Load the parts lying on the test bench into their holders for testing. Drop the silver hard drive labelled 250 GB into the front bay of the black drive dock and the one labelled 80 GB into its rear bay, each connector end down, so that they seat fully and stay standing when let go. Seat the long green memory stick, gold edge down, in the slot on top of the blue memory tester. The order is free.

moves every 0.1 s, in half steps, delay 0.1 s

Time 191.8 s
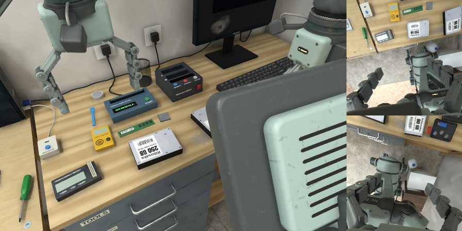C542 R560581343500600500587500548116e643535337 L466566334500600500587500549116e440544263

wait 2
R503498503499502502500
R506494507501506503500
R509492510502512505500
R512490513503516510500e524510483
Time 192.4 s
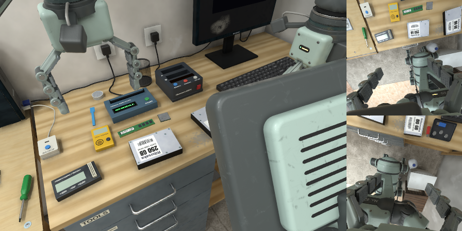C542 R561581344498600501589501546116e645536336 L466566334500600500587500549116e440544263

R517488517502518511500e532512478
R523484519501522513500e534518479
R526482523501526515500e538524478
R529480526502528518500e543528478
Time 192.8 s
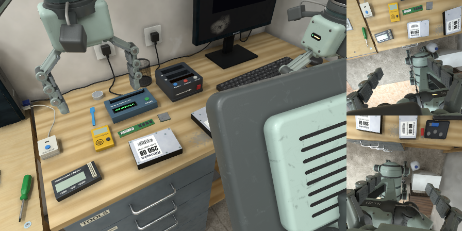C542 R565578348489599502595510531116e653541331 L466566334500600500587500549116e440544263

R532480527501530520500e545532477
R537480527498532521500e547540477
R539482528498532523500e547546479
R540484530497534525500e548552482
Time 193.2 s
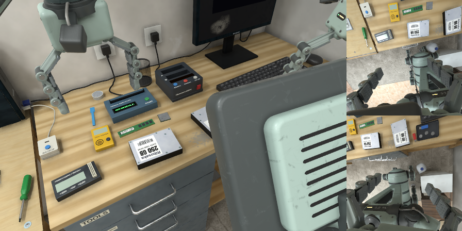C542 R572573354474596506596526508116e664550327 L466566334500600500587500549116e440544263

R540486530494534528500e544556485
R539488528491532529500e543562489
R536490529489530528500e538566495
R532494529487528529500e532568501
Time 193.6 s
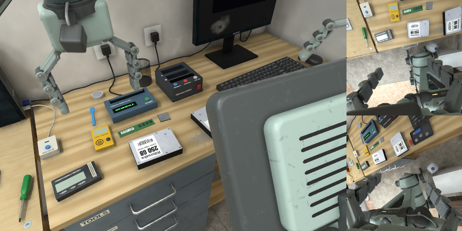C542 R581570360455589509587546482116e674565325 L466566334500600500587500549116e440544263

R528498528485526528500e527570508
R522498528483524528500e521570517
R513500527481520527500e515568523
R505502526480516524500
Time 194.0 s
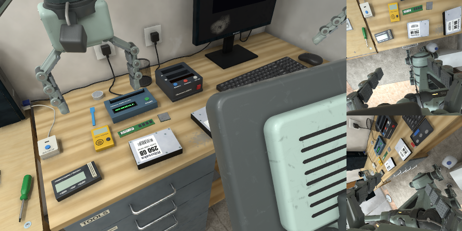C542 R586569367437577509569561460116e679581329 L466566334500600500587500549116e440544263

R497504525481512523500e500556534
R488502521479510520500e494554543
R480500518480508518500e488546547
R474500518482506514500e483538549
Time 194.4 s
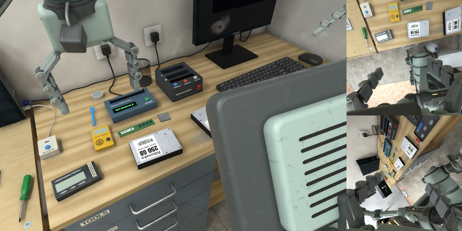C542 R585570372425566504553564444116e678593337 L466566334500600500587500549116e440544263

R469504514483504511500e480530552
R462508511485502505500
R459512508489500500500e471516553
R455518506493498495500e469506548 Le500498500
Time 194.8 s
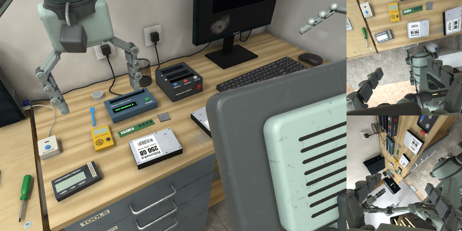C542 R577571375421561498548559435116e672599349 L466566334500600500587500549116e440544263

R454526504498498489500e466498545
R450534502503500482500e462494550
R452538501506500479500e464490544
R459538501510498480500e467486536
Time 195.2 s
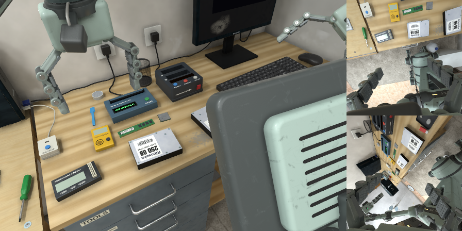C542 R567577375428569497554553435116e664597360 L466566334500600500587500549116e440544263

R467536502512498479500e471486532
R471534502514500480500e470484529
R476528501513500483500e474484522
R483522500512500485500e480488518
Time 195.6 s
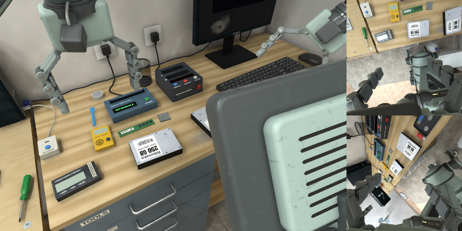C542 R560585376440580503563550441116e658594366 L466566334500600500587500549116e440544263

R489516502511502489500e484490513
R491510501507500494500e492490505
R496504500503500497500
hold
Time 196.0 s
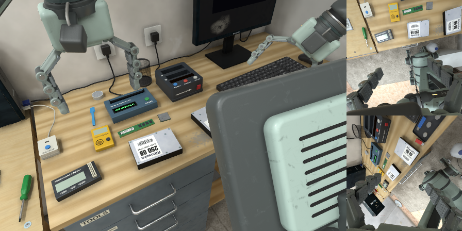C542 R557588376446583509566549443116e655592368 L466566334500600500587500549116e440544263

hold
R497506503494504498500
R493512506488512493500
R487520512478520490500
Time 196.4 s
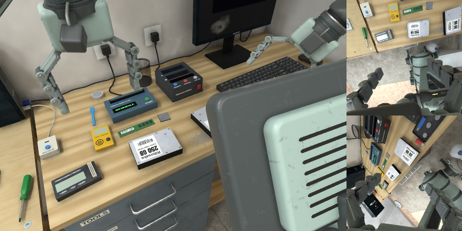C542 R557589377447585508566546440116e654592370 L466566334500600500587500549116e440544263

R482528514473526487500
R480534518470532484500
R478534519469536481500
R478534519469538480500
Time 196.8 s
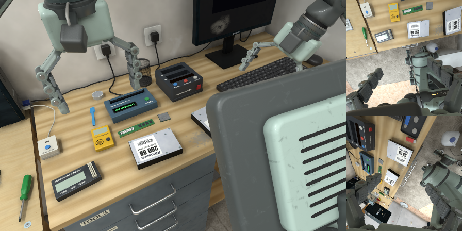C542 R553595380458591499554524419116e645590375 L466566334500600500587500549116e440544263

R478534519470538478500
R478534519473538477500
R478534519475538475500
R479534520476538474500
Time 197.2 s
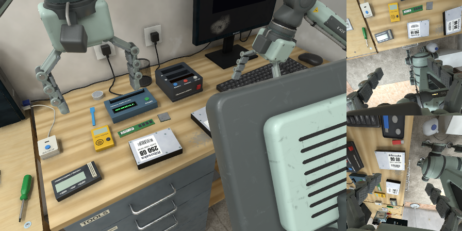C542 R548603384473595488529496404116e635589381 L466566334500600500587500549116e440544263

R478534519478538474500e452488518
R478534519480538473500e459478512
R478534519481538471500e459464508
R479534520484538468500e455464506
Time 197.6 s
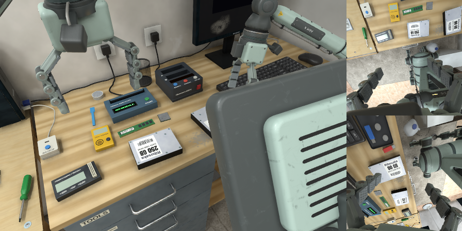C542 R543610388486596478501478403116e627586384 L466566334500600500587500549116e440544263

R479532520486538469500e448464506
R478532519489538468500e445466504
R478532519491538467500e439464502
R478534519492538465500e435470501
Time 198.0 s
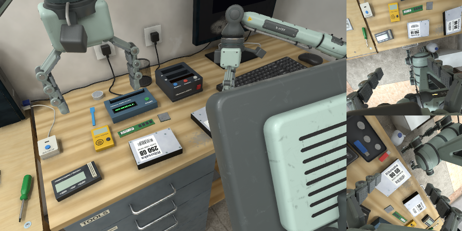C542 R538618393504594467462470412116e612577385 L466566334500600500587500549116e440544263

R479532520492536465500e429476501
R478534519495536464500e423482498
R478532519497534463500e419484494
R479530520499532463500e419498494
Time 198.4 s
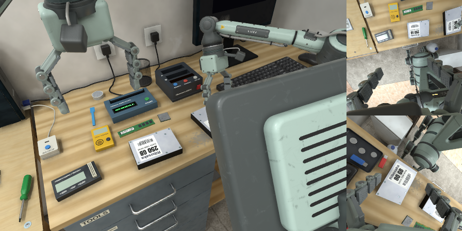C542 R534625397518589459435479427116e599573385 L466566334500600500587500549116e440544263

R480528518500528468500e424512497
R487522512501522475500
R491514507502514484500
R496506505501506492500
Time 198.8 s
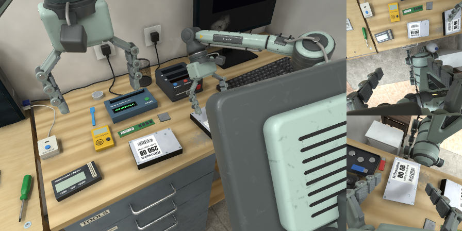C542 R529631401530582452417498445116e581575384 L466566334500600500587500549116e440544263

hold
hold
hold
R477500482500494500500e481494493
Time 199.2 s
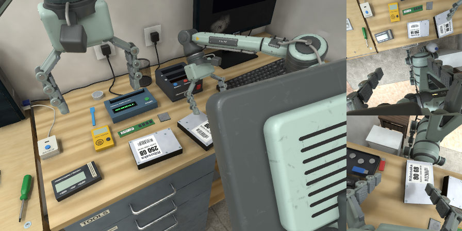C542 R529631402531582451416500446116e581576384 L466566334500600500587500549116e440544263

R453500465500488500500e463490486
R443498459502486501500
R450498464501486503500 L500500500
R470498478
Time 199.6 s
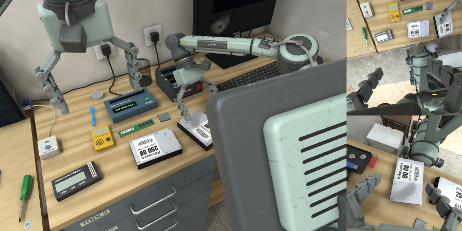C542 R518631394535582455422500438116e572574381 L466566334500600500587500549116e440544263

R490500494
hold
hold
R503516497
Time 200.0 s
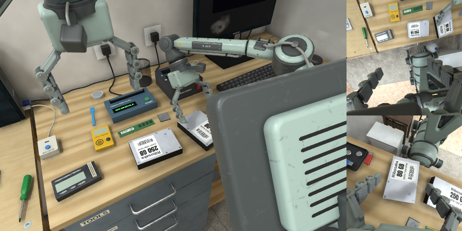C542 R517631393535582455422500437116e570574381 L466566334500600500587500549116e440544263

R507534494499500497500
R507546492
R507550492500500500500
R507542492
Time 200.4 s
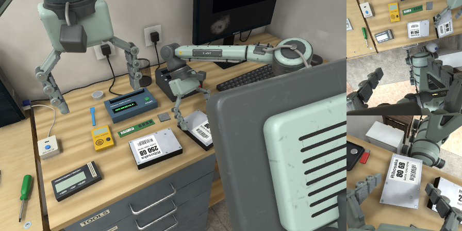C542 R518640391536582455422500437116e572578383 L466566334500600500587500549116e440544263

R504530495
R501514498
hold
hold
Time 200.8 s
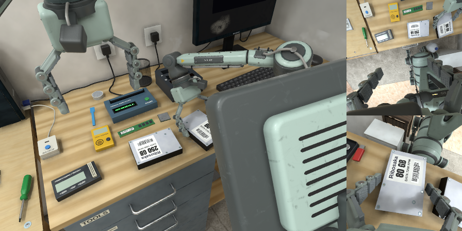C542 R519644391536582455422500437116e573580383 L466566334500600500587500549116e440544263

R500500500500500500472
hold
hold
hold
hold
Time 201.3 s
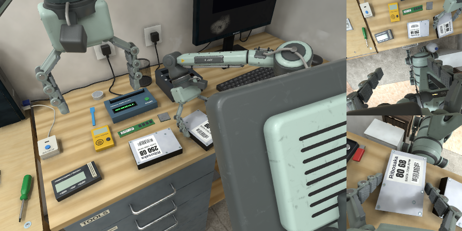C542 R519644391536582455422500437108e573580383 L466566334500600500587500549116e440544263

hold
hold
hold
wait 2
R500478500
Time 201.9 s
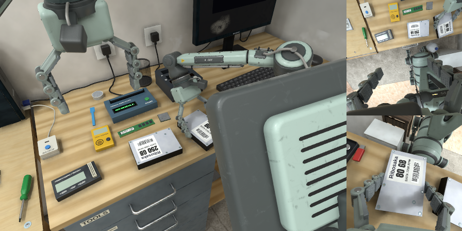C542 R519644391536582455422500437101e573580383 L466566334500600500587500549116e440544263

R500456500
R500444500
R500446500
R500466500
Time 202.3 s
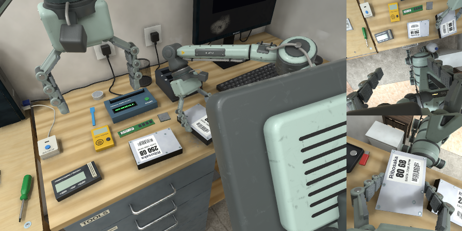C542 R519634391536582455422500437101e574575382 L466566334500600500587500549116e440544263

R498486499
hold
hold
R496490511507500505500
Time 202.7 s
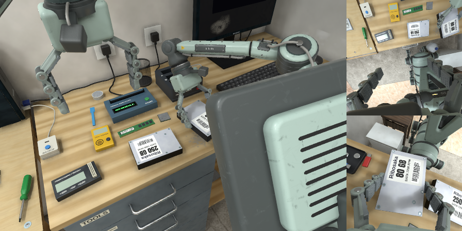C542 R519633391536582455422500437101e574575382 L466566334500600500587500549116e440544263

R492480527516500508500
R487464544527500514500e511460487
R480454559537502521500
R477446571543502523500
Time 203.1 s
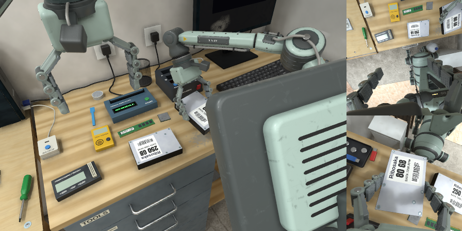C542 R516628398529591469422503438101e575570381 L466566334500600500587500549116e440544263

R477444577546502524500
R474446578548502527500
R475448576547502529500
R475452576546504531500
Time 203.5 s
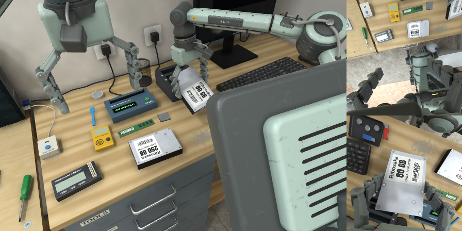C542 R510616417507600507419510442101e583559377 L466566334500600500587500549116e440544263

R475458576544504530500
R474462578544502530500e539480494
R474466578546502531500e538484495
R476472579546502531500e537492497
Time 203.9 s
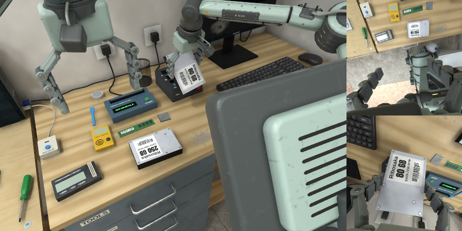C542 R505608434486591540416510447101e592555376 L466566334500600500587500549116e440544263

R477478577544502532500
R475486576545500534500
R476492574545500532500e527522514
R476500568542498531500e519536522
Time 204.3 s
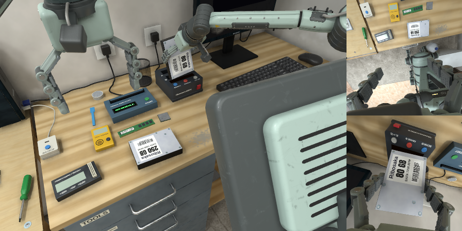C542 R500605451467566567413507451101e598557378 L466566334500600500587500549116e440544263

R478506562536498529500e512540524
R485506546527498523500e506532517
R489502528518498515500
R494500510510500508500
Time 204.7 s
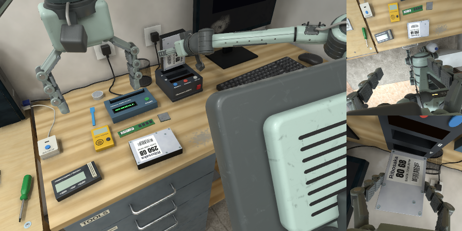C542 R496607462457544579413503451101e599564381 L466566334500600500587500549116e440544263

hold
R501498498500500500500
hold
R502496501
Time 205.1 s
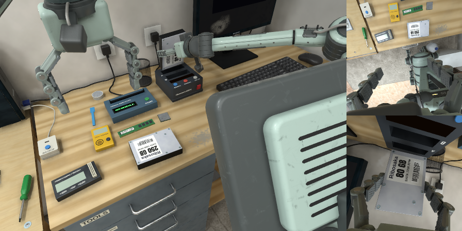C542 R495607462457543579413502451101e599565382 L466566334500600500587500549116e440544263

R503500499502500501500
R506510496509500504500
R509522493514502508500
R507520494510500506500
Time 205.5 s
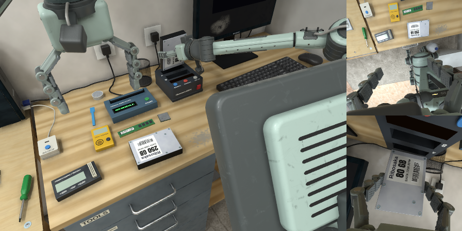C542 R496609462456539581413503451101e600566382 L466566334500600500587500549116e440544263

R501510496
R497502497500500500500
R496502494
R501502492499500502500
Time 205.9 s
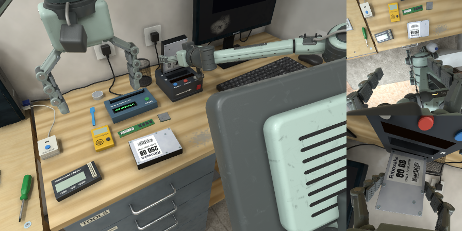C542 R496612461456536582412503452101e602569384 L466566334500600500587500549116e440544263

R505502491497500503500
R504504501490500498500
R496508509485500494500e481482493
R498506506490500494500
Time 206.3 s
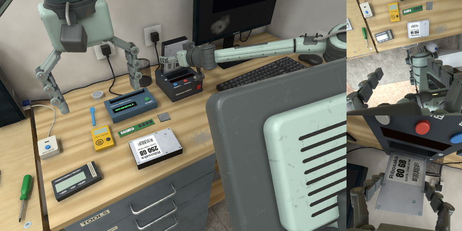C542 R497614462456542579413500451101e601568383 L466566334500600500587500549116e440544263

R500498500496500499500
hold
hold
R498506506491500495500e490504503
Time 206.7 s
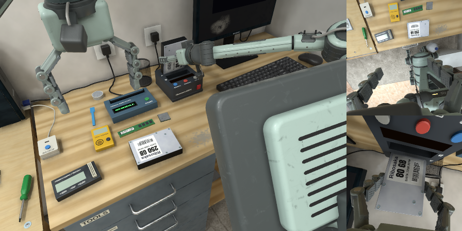C542 R497614462456543579413500451101e600567383 L466566334500600500587500549116e440544263

R493516512483500489500e476512506
R491526513483500489500e474516507
R494530510488500493500e478516507
R498530506494500498500e487512506
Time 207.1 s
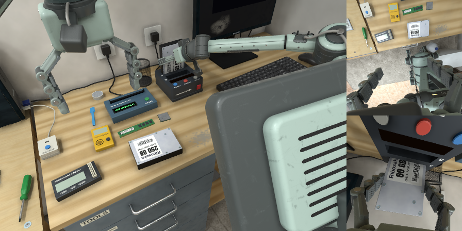C542 R495620465460557572413500451101e595570384 L466566334500600500587500549116e440544263

R499528502
R500522500
R502516501500500500500
R502522501
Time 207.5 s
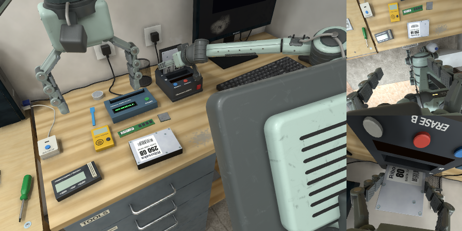C542 R495624465460557572413500451101e595572385 L466566334500600500587500549116e440544263

R502528501
R499526502
R500524500
hold
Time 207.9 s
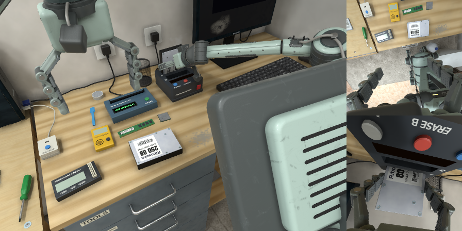C542 R495624465460556573413500452101e595573385 L466566334500600500587500549116e440544263

hold
R500518500
R500512500
R500508500
R500506500498500499515
R500504500
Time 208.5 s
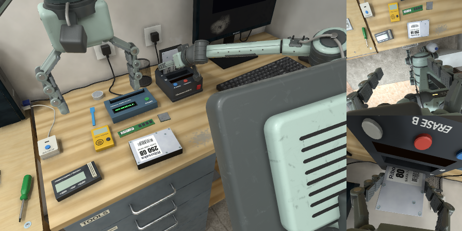C542 R495624465460557572413500451101e595573385 L466566334500600500587500549116e440544263

hold
hold
hold
hold
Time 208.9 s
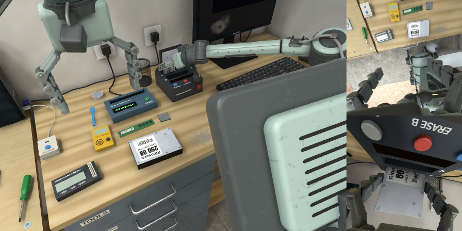C542 R495625465460557572413500451116e595573385 L466566334500600500587500549116e440544263

R501498496
R508492486
R516484474
R525474458e537472488
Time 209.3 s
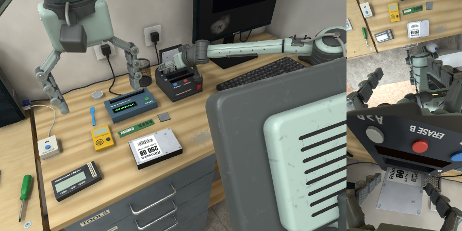C542 R497623462460557572413500452116e598571385 L466566334500600500587500549116e440544263

R529468447
R525472452
R519480467
R510492485
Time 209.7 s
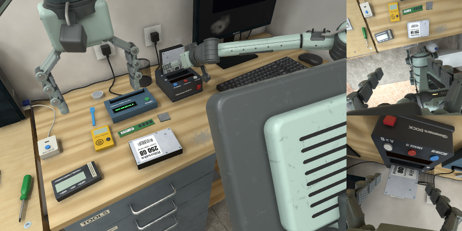C542 R502618452460557572413500451116e605567382 L466566334500600500587500549116e440544263

R502498494
hold
hold
R497502486498494495500
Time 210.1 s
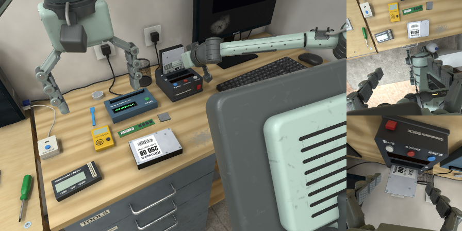C542 R502617451460557572413500452116e606566382 L466566334500600500587500549116e440544263

R493506469495484490500
R487510446493474484500
R484514425491464479500e510484491
R481516411490458477500
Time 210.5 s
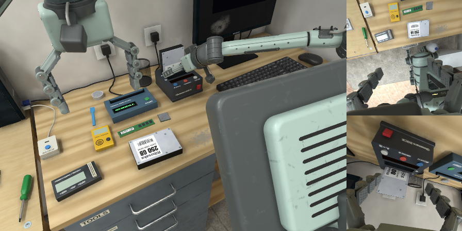C542 R500619440455565561424507436116e608563380 L466566334500600500587500549116e440544263

R480518407489454479500
R479520404489450479500
R478520406488450480500
R477518403489450483500
